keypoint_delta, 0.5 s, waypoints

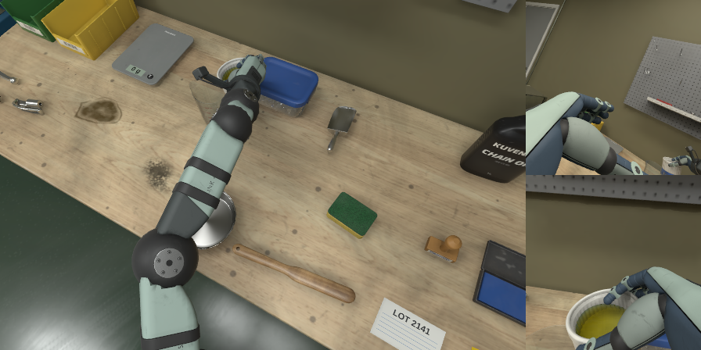R -82 558 549, -45 67 59, 67 -18 72, 64, tips 14 -6 104, 17 54 103, 2 87 105, -11 84 103. L -510 395 100, 84 10 53, 49 30 -82, 81, tips 13 10 103, 18 -89 104, 3 -89 105, -11 -90 102. Camera 732, -3 89 45, 100 4 0

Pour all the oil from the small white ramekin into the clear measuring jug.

R500499500510498510490503489t497529500i500501500m503473498r500495501 L500500500500500500500500499
